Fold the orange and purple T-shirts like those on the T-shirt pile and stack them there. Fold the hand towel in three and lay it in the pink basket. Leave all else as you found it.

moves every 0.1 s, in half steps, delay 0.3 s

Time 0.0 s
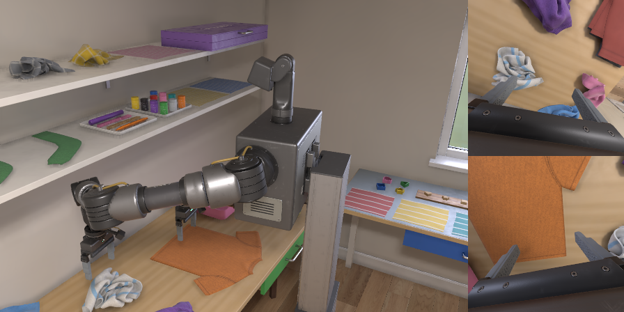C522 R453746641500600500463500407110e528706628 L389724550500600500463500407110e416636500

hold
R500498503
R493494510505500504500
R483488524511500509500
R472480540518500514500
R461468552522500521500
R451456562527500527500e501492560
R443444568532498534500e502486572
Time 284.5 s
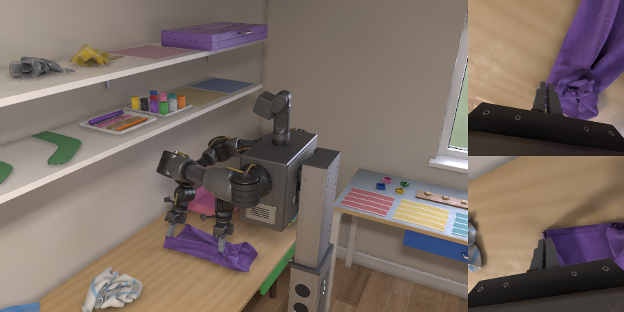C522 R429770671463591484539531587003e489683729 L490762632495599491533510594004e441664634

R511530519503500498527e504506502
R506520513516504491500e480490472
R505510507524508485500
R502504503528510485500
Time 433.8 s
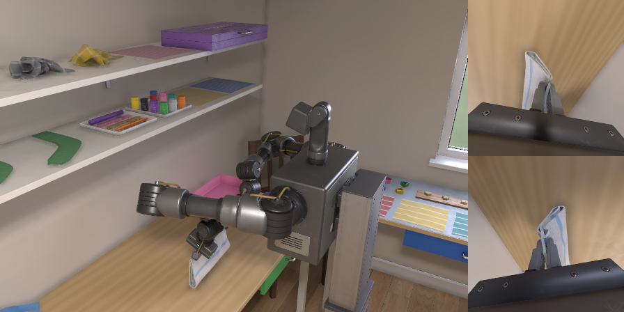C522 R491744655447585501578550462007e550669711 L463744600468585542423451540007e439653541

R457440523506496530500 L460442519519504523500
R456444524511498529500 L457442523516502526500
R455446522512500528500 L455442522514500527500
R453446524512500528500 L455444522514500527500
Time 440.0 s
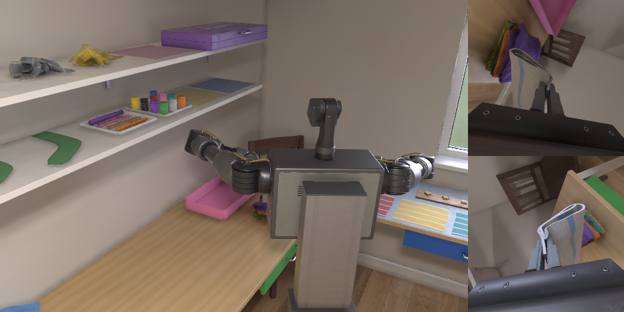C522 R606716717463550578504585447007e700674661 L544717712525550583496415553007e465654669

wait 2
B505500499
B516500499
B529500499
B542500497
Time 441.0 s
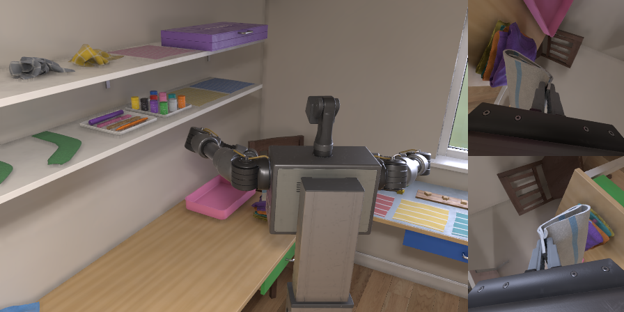C522 R605715731463550578504585448007e699674678 L543716725524550583495415552007e464654686

B562500501
B557500500
B549500499
R501496494 B540500500
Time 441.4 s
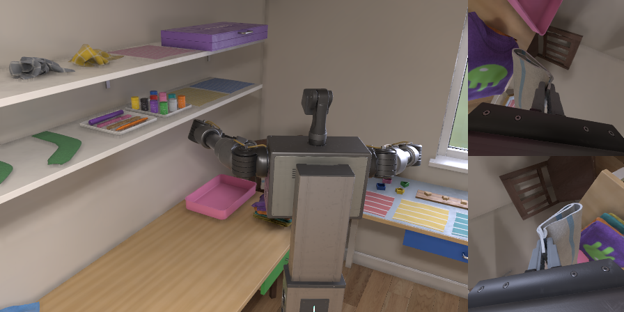C522 R606716758463550578504585447007e699674705 L544717752525550583496415553007e464654713

B527500500
B514500500
B505500505
B503500517
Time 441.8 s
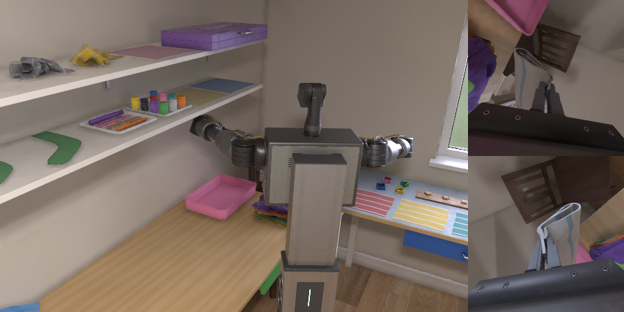C522 R606716778463551578504585447007e699674722 L544717773525550583496415553007e465654731

B507500532
R495502503500500500500 L494502502 B511500546
R493504507 B514500557
B516501566
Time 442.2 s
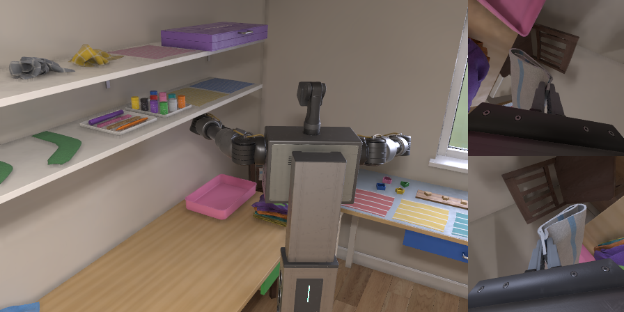C522 R602715780461550577505585448007e695674730 L540716773522550584494415552007e460654728

B518501571
R499496496 B519501574
L498498497 B519501575
L497500500500498500500 B518501572
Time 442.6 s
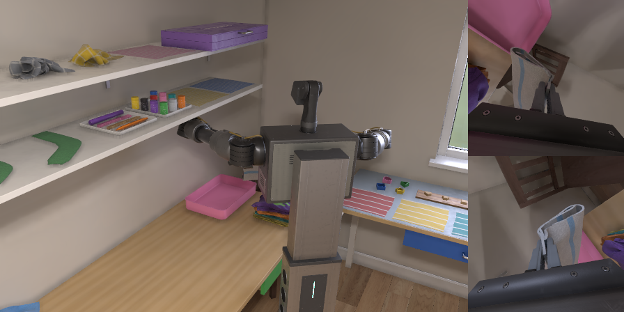C522 R574716790448550569514585449007e674674757 L515717772508550586485415551007e443654711

B517501566
L502498499 B515501558
B512501547
L502500499 B508500533
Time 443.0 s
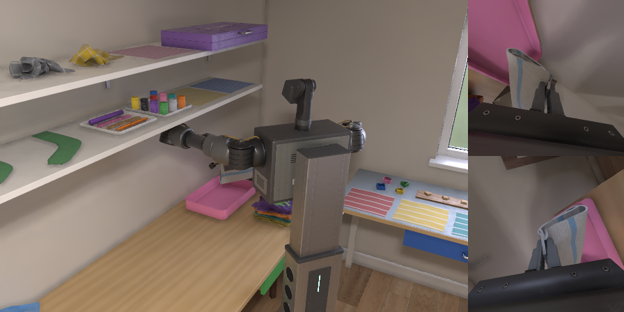C522 R540716793435550557525585453007e645674782 L486717763489550586475415546007e430653690

R504498499 L503500500 B505500519
R507498500
L504498502
R506500501
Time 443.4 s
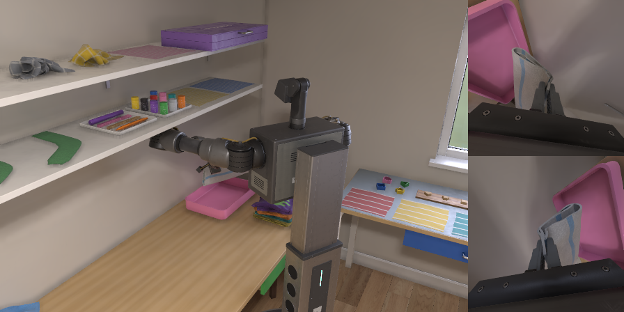C522 R519716791428550548531585457007e628674792 L469717755478550584469415543007e424653678

hold
hold
hold
hold
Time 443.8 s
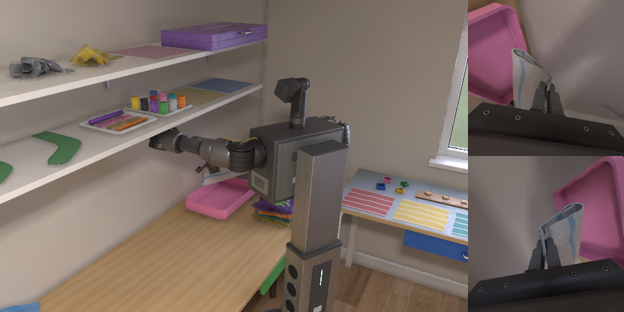C522 R520716792428550547531585457007e629674792 L470716755477550583469415543007e425653679

hold
hold
hold
hold
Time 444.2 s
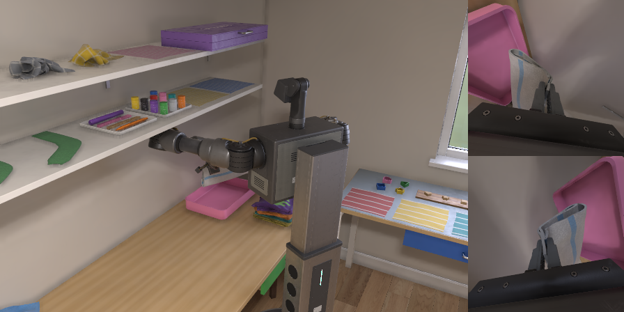C522 R519716792428550547531585457007e629674792 L469717755477550583469415543007e425653679

hold
hold
hold
hold
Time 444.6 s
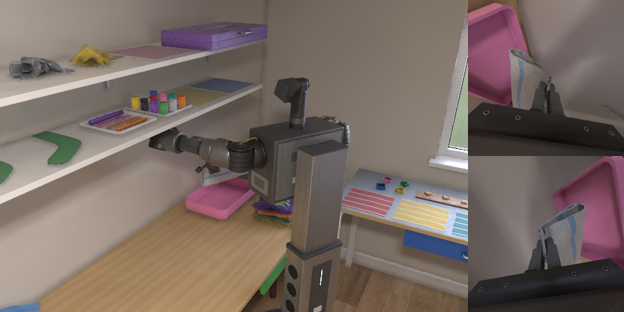C522 R519716792428550548531585457007e629674792 L469717755477550583469415543007e425653679

hold
R500502500 L500502500
R500514500e500514500 L500514500e500514500
R500532500e500532500 L500532500e499532498
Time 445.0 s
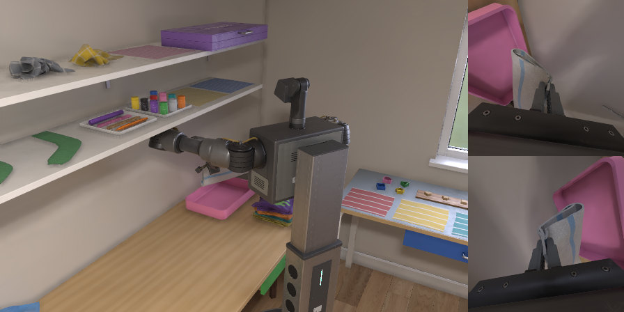C522 R519716792428550548531585457007e629674792 L469717755477550583469415543007e425653679

R502546499e502546499 L499546498e497550495
R500546500e502548499 L497546500e497552495
R500538500e498538501 L498538501e501538502
R500524500e498522501 L500524500e503520505
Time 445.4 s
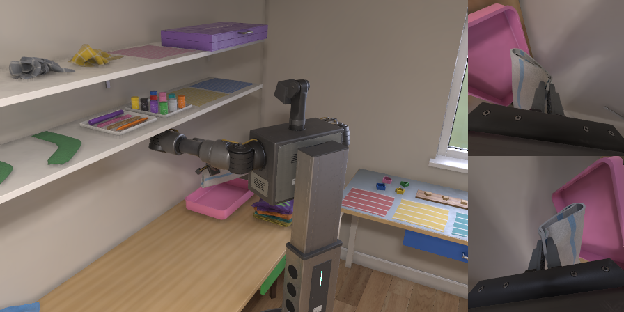C522 R519720791428550548531585457007e629680792 L470721755477550583469415543007e424659678

R502508499 Le502506503
hold
hold
hold
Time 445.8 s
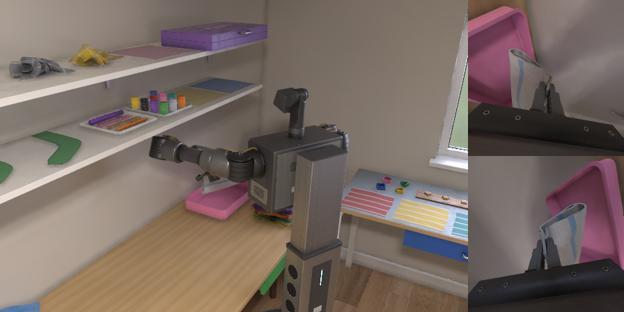C522 R519727792428550548531585457007e629685792 L469728755477550583469415543007e425664679

hold
hold
hold
hold
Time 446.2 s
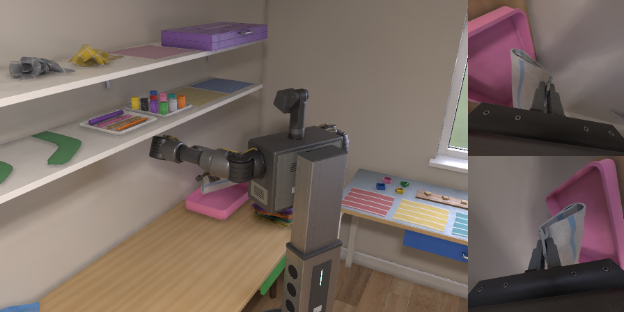C522 R519727791428550548531585457007e629685792 L469728755477550583469415543007e425664679

hold
hold
hold
hold
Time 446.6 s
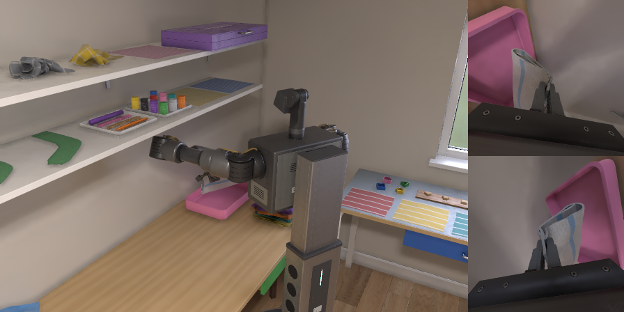C522 R519727791428550548531585457007e629685792 L469728755477550583469415543007e425664679

hold
hold
hold
hold
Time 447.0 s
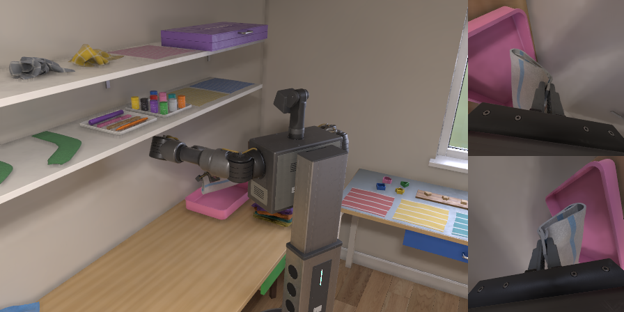C522 R519727791428550548531585457007e629685792 L469728755477550583469415543007e425664679

hold
hold
hold
R491502509500496500500 L500502500499496498500
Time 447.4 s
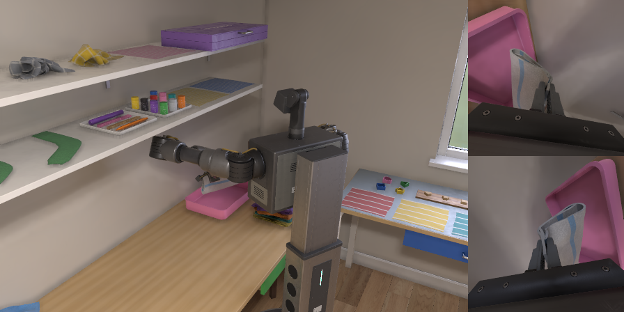C522 R519727791428550548531585457007e629685792 L469728755477550583469415543007e425664679

R480504517499492498500 L497506502498492497500
R471508525499488496500 L496508508497488495500
R465512527498486494500 L493510510497484495500
R464512528497484492500 L491508509497482495500e563466575
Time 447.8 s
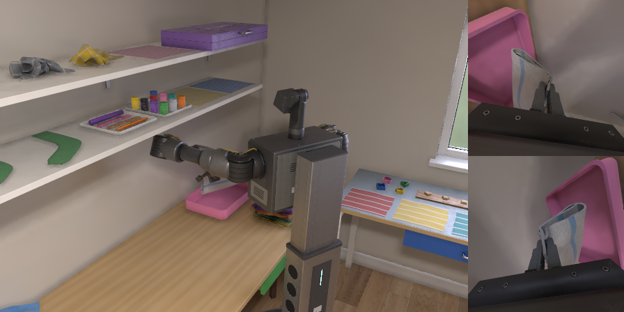C522 R517727793427551546532585458007e629686792 L469728755476551583467416543007e427662683

R466508529498484494500 L489508508497480495500e564466565
R468506530498484494500 L487508509497480495500e558468557
R466506532498484494500 L490510510497480495500e553478551
R462508532497484492500 L490510510497480495500e548478540
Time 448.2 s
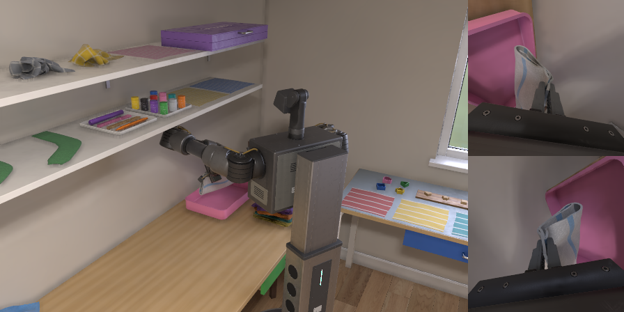C522 R510730799425554537540582460007e625684793 L468730757469554578459418540007e437656696

R462512532497484492500 L490512507497482495500e540484533
R462514532498484494500 L491510509497482495500e533490526
R462514532498486494500 L491508509497482495500
R462516529497486492500 L490512510497482495500
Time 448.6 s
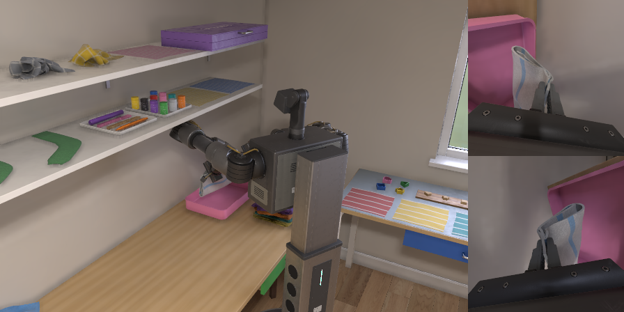C522 R503732806424559527548580463007e618682794 L466732758461557572452421537007e447652704

R462516529497486492500 L484516512495484493500
R462522529495492489500 L476524512493490490500
R463528527492496486500 L471528511492496486500
R462530522491500484500 L468530513490500483500
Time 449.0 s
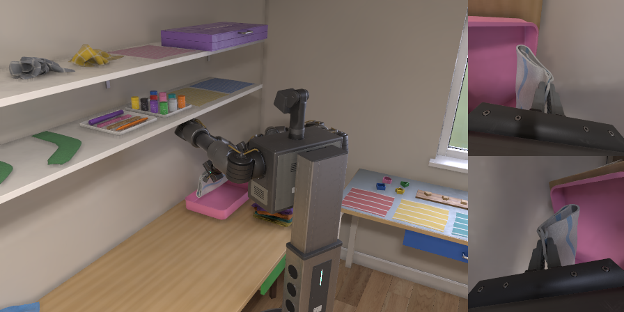C522 R495735812424562518555577467007e609681793 L464735761455560566445423532007e450652707

R466530517493500483500 L468528518490500483500
R472526512494500485500 L473526517494502485500
R481518511495500489500 L480522514496502488500
R490510507 L487512506
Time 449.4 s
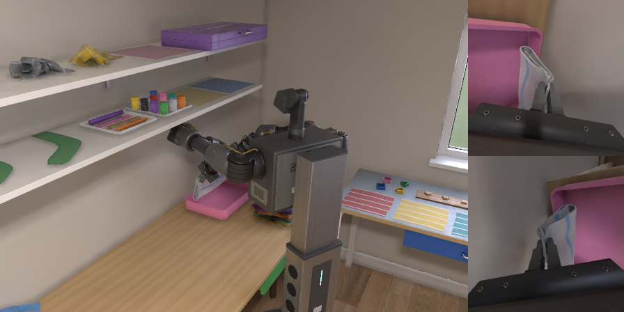C522 R487741817431571513563569464007e594680791 L457741764460569560436432536007e440656698

L497502502
R502500499
hold
R500500500499500498500
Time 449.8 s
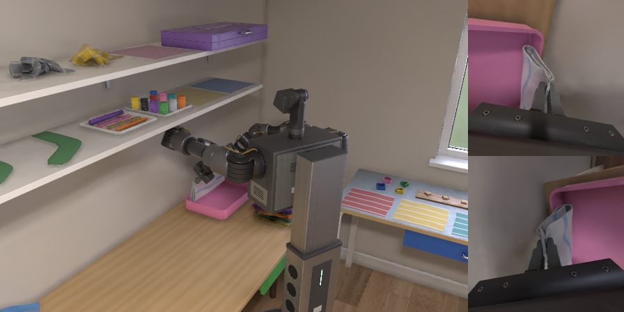C522 R484744819434574511566565462007e587679789 L455744766464572560433436538007e436658694

R500500500
hold
hold
hold
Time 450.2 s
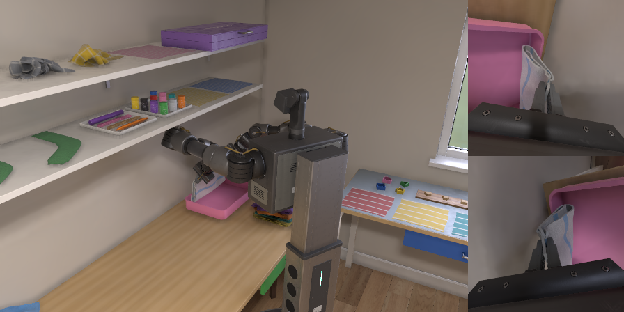C522 R484744819434575511567564462007e587679789 L455744766464572560433436538007e436658694

hold
hold
hold
hold
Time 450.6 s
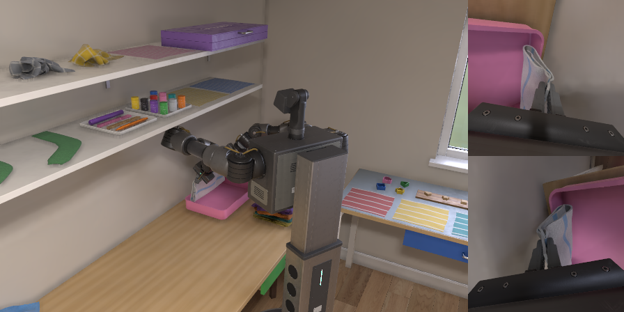C522 R484744819434575511567564462007e587679789 L455744766464572560433436538007e436658694

hold
hold
hold
hold
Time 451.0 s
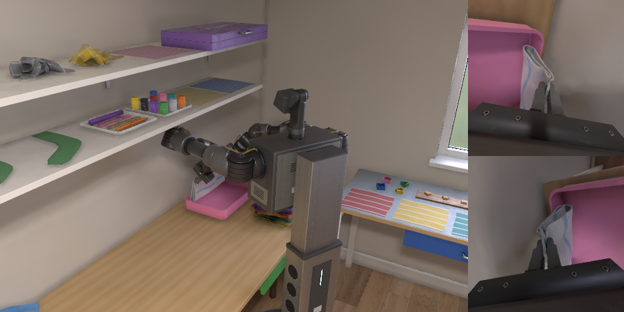C522 R484744819434575511567564462007e587679789 L455744766464572560433436538007e436658694

hold
hold
hold
hold
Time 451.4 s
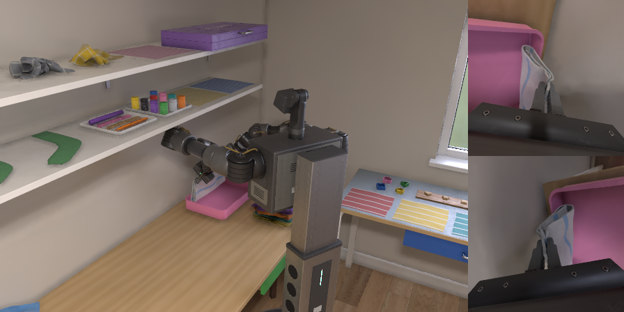C522 R484744819434575511567564462007e587679789 L455744766464572560433436538007e436658694

hold
hold
hold
hold
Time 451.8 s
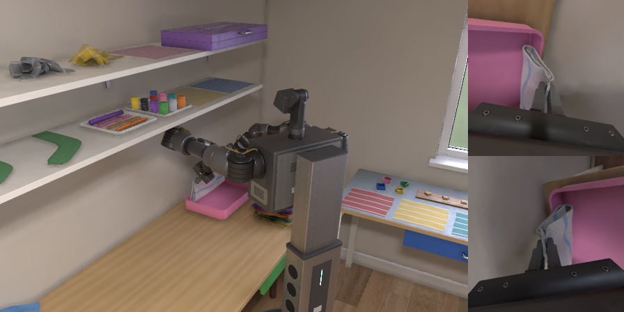C522 R484744819434575511567564462007e587679789 L455744766464572560433436538007e436658694

R505508497499502496500 L505510497497500495500
R511520492497502490500 L513522494493498493500e507504507
R520530486495502486500 L519532489490498490500
R524536485494502485500 L525536487488498486500
R530540484493502483500 L530536484487498485500
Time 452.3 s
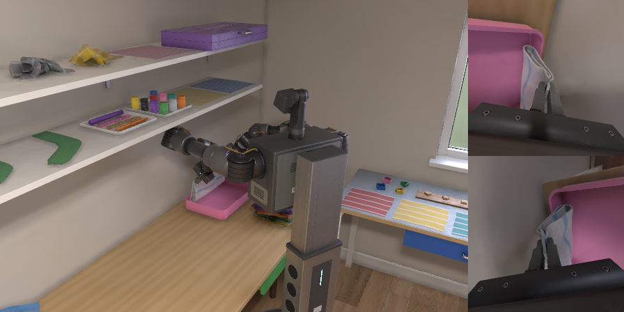C522 R485745818436576511567563461007e586679789 L455745765465573559432437538007e436659695

R530540481493500483500 L532536482488498486500
R533538481493500483500 L532536480488498486500
R533536481494500482500 L532534480486496488500
R533534481494502482500 L533532481486496488500
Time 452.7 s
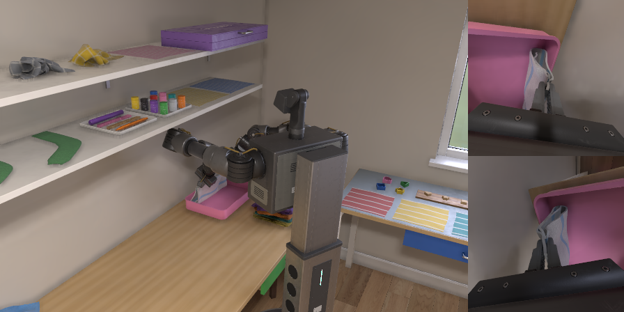C522 R490752815444583509573554458007e585680788 L460752763471581552427447542007e438663696

R533534481493502483500 L534534483486498488500
R534534483493502483500 L533534484485498486500e508514511
R536534482492500481500e489498495 L533534481485498486500e513514508
R536534482492500481500 L532534480485498486500e507518507
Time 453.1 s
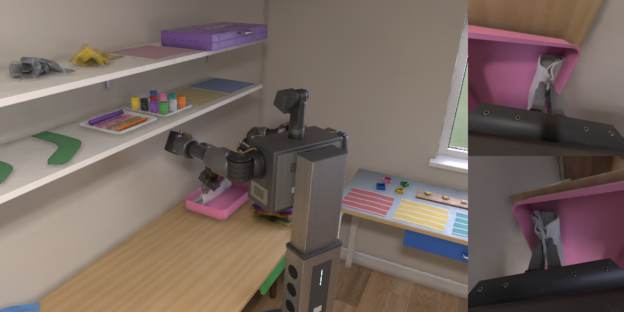C522 R497760811455589505579543455007e584682788 L467760759477587544421457544007e440667699

R534534483494500482500 L532534480485498486500e509524506
R532534482494500482500 L532532480485498486500e510518507
R530532484492500481500 L532530480485498486500e509520506
R526526484493502483500 L527526483487498489500e509520506
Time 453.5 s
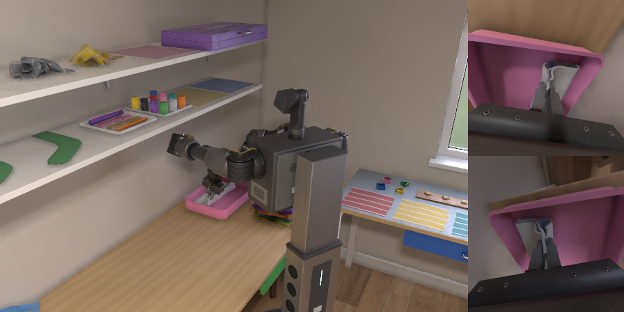C522 R504767808466594501583531453007e582682787 L474767755485593534417470547007e442671700

R521520485496502488500 L520522486490500493500e509516506
R511510492498500494500 L511512492494500495500
hold
R502500499499500498500
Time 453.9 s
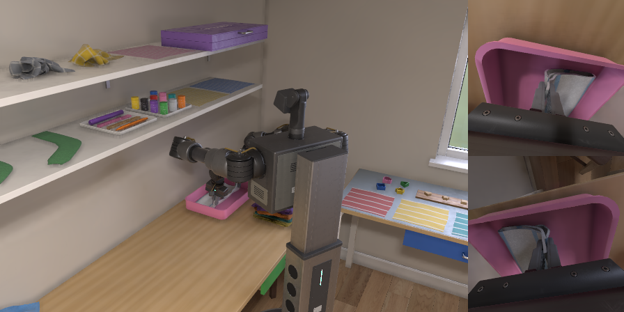C522 R510773804477597497585519451007e579684785 L480773751492597525415481548007e444674702

hold
hold
R502502499501500502500 L503502498502500503500
R505504497503500505500 L506504498502500506500
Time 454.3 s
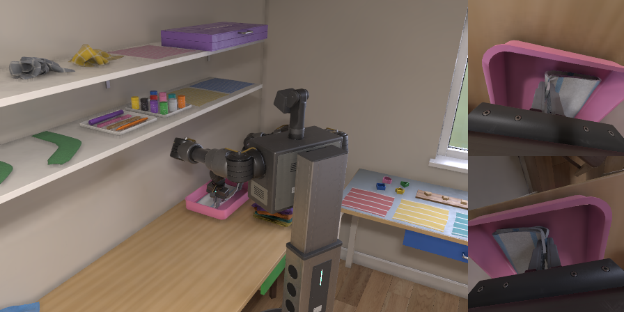C522 R511774804478598496586517451007e578684785 L481774751494597523414483549007e444675702

R509508496506500508500 L509508496504500509500
R510508497505500511500 L509510496504498512500
R509508499504500509500 L508510494503500510500
R505504497503500508500 L506506498503500508500
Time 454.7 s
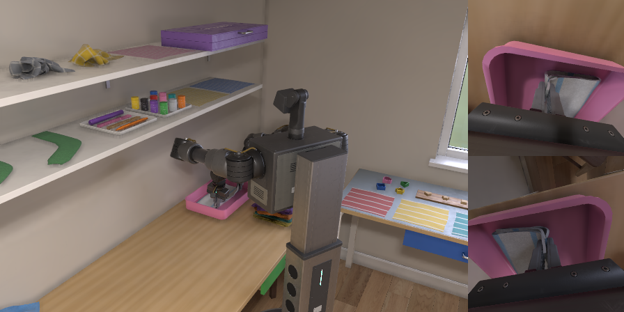C522 R511775803476597498585520451007e583685786 L481774751491597524415480548007e446675703

R502502496
R502500499501500502500
hold
hold
